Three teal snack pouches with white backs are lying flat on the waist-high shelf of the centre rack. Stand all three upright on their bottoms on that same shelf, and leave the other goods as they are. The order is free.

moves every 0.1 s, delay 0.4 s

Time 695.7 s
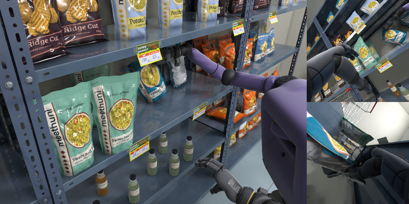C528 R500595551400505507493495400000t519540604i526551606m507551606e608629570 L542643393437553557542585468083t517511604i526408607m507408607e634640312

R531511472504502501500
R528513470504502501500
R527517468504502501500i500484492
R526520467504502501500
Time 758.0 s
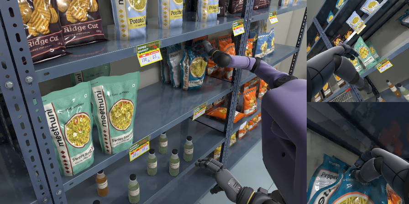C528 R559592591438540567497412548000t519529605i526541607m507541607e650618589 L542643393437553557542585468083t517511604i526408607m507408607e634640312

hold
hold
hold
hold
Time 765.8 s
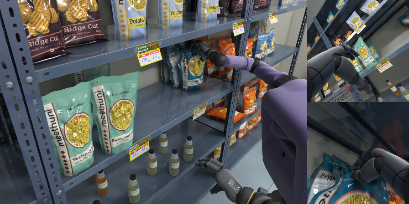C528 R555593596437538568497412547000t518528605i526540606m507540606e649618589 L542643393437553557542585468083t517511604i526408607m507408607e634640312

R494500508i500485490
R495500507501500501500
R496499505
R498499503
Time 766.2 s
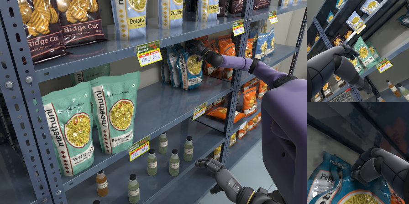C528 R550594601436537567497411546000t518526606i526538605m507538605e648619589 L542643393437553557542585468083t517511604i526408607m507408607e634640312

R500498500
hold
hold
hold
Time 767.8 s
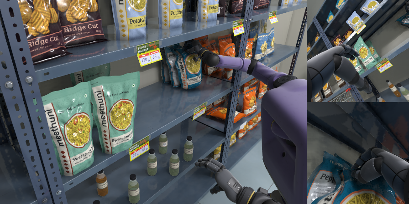C528 R547594604436536568498411545000t517528605i526537605m507537605e646620588 L542643393437553557542585468083t517511604i526408607m507408607e634640312

Rt500489499i500507499m500507499
Rt500499500
Rt502504501
R502498499t500504501
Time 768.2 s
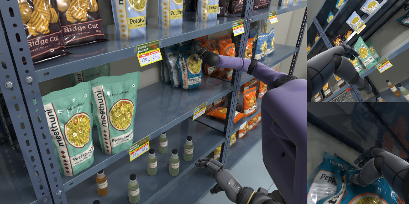C528 R547594604436536568498411545046t517510606i526571608m507571608e646620588 L542643393437553557542585468083t517511604i526408607m507408607e634640312

Rt500502500
R502497499
R502497499
R503497498
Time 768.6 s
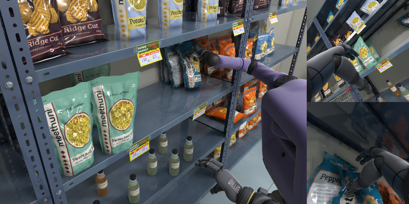C528 R547594604436536568498411545062t517500606i526578607m507578607e646620588 L542643393437553557542585468083t517511604i526408607m507408607e634640312

R503497498
R503497498
R503497497
R503496497
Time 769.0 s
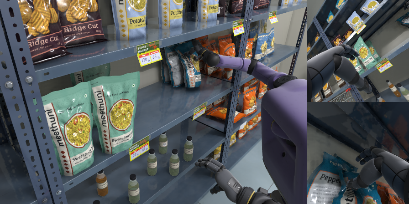C528 R548594604436536568498411545060t517502606i526578607m507578607e646620588 L542643393437553557542585468083t517511604i526408607m507408607e634640312

R503496497
R504496497
R504496497
R504496497
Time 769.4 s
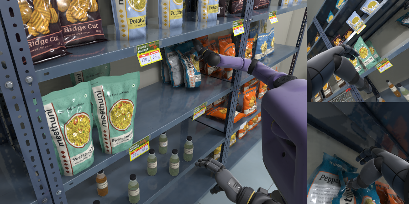C528 R548593603436536568498411545060t517502606i526578607m507578607e647620588 L542643393437553557542585468083t517511604i526408607m507408607e634640312

R503497497
R503497498
R502497498
hold
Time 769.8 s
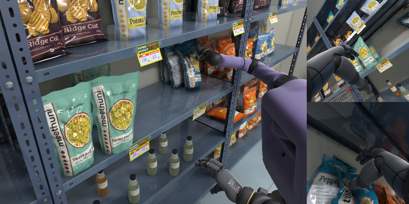C528 R549592602436536568498411545060t517502606i526578607m507578607e647620588 L542643393437553557542585468083t517511604i526408607m507408607e634640312

R502498499
hold
hold
R501499499
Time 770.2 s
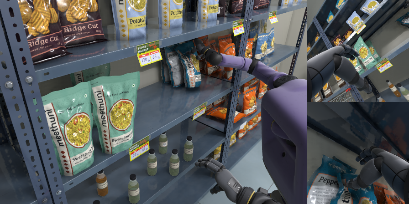C528 R550591601436536568498411545060t517502606i526578607m507578607e647620588 L542643393437553557542585468083t517511604i526408607m507408607e634640312

hold
R502499498t500510500i500491500m500491500
R505499496t500512500i500489500m500489500
R508499492500499499500t500512500i500489500m500489500
R512499488t499510500i500488500m500488500
R515498484501499498500t499509500i500489500m500489500
R517499482501499498500t500508500i500494500m500494500
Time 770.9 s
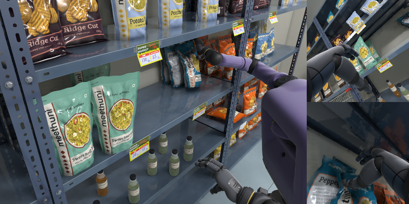C528 R550591600436536568498411545058t517504606i526577607m507577607e647620588 L542643393437553557542585468083t517511604i526408607m507408607e634640312

R517499482501499498500t500503500i500496500m500496500
R516500483501499498500
R515501485500499498500t500502499i500496499m500497499
R513503488500499497500t500502500i500499500m500499500
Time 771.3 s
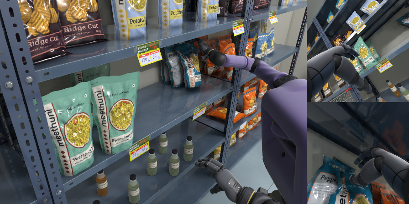C528 R554591595436537567496411545029t517517606i526562607m507562607e650618589 L542643393437553557542585468083t517511604i526408607m507408607e634640312

R512506490499499496500
R512511490498499495500i500501500m500501500
R511515490498498494500
R511519491497498493500
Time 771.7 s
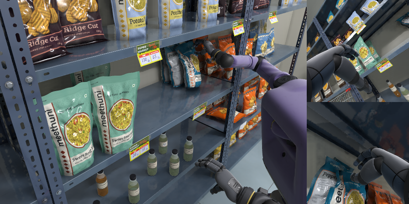C528 R561592588436538567492410544021t517521606i526558607m507558607e654616589 L542643393437553557542585468083t517511604i526408607m507408607e634640312

R510521492497498493500e507500500
R509522492497498493500
R508523493496498493500
R506523495497498493500
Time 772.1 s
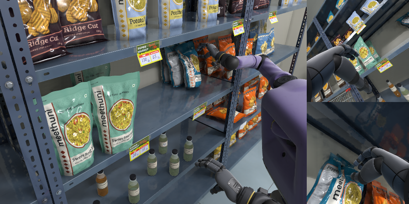C528 R566597583437544564485412545020t517523606i526558607m507558607e658614589 L542643393437553557542585468083t517511604i526408607m507408607e634640312

R505522497497498493500
R504522498497498494500
R504523499497498494500
R504525500497498494500
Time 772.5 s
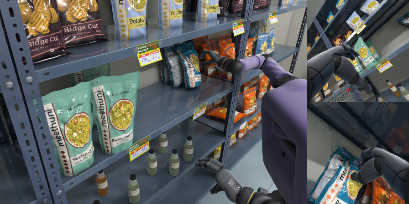C528 R569608580440553560474416548020t517523606i526558607m507558607e662613589 L542643393437553557542585468083t517511604i526408607m507408607e634640312

R504527500497497493500
R504528501498497493500
R504527501498498494500
R504526501497498495500
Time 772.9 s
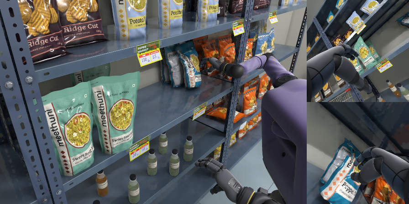C528 R570618579444561556465421551020t517523606i526558607m507558607e665611588 L542643393437553557542585468083t517511604i526408607m507408607e634640312

R504523501497498495500
R503520501498498495500
R502516501499498496500
R502511501
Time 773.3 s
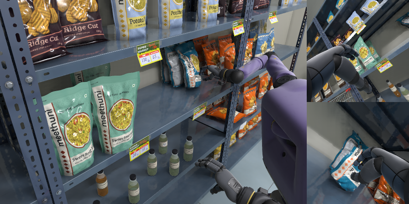C528 R572631579449568552455427552020t517523606i526558607m507558607e668610588 L542643393437553557542585468083t517511604i526408607m507408607e634640312

R502506500499499499500
R502502500
hold
hold
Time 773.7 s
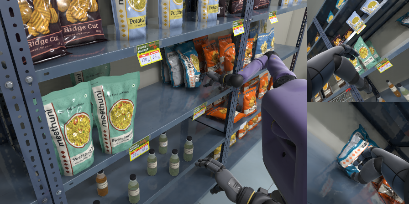C528 R572641579452573548449432553020t517523606i526558607m507558607e669609588 L542643393437553557542585468083t517511604i526408607m507408607e634640312

hold
hold
R502501504501499500500
R503504508501499501500
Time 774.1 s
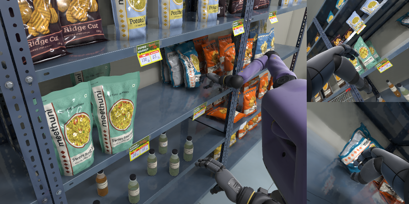C528 R573643580452574547448433553020t517523606i526558607m507558607e669608588 L542643393437553557542585468083t517511604i526408607m507408607e634640312

R504507513501498502500
R503509516502497502500
R502508516502497502500
R500506514501498502500
R498502510501499501500
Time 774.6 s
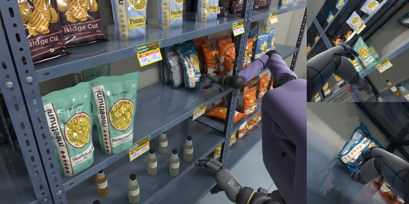C528 R573644582451573547448432551020t517523606i526558607m507558607e671607587 L542643393437553557542585468083t517511604i526408607m507408607e634640312

R495500507
R493499507
R492499507
R492499507
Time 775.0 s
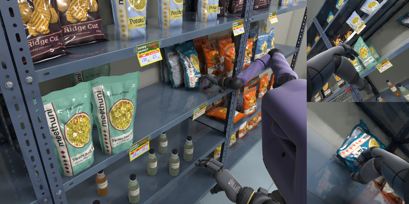C528 R573648589447571547447429548020t517523606i526558607m507558607e674605586 L542643393437553557542585468083t517511604i526408607m507408607e634640312

R492499506
R492499507i500502501m500502501
R492498507i500503501m500503501
R492498506i500504501m500504501
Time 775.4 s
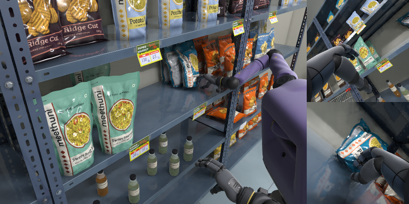C528 R570648591447571547447429547018t517523606i526557606m507557606e672606587 L542643393437553557542585468083t517511604i526408607m507408607e634640312

R492498505i500505501m500505501
R494499506i500506501m500506501
R495499505
R496499504i500507502m500507502
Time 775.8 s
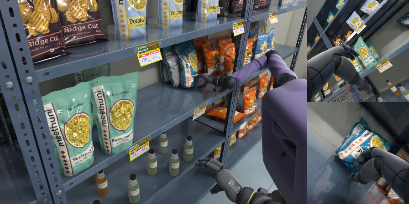C528 R567648594447571547447429547017t517523606i526555606m507555606e670608587 L542642393437553557542585468083t517511604i526408607m507408607e634640312

R497498503i500507502m500507502
Ri500508503
Ri500508502m500508502
Ri500508502m500508502
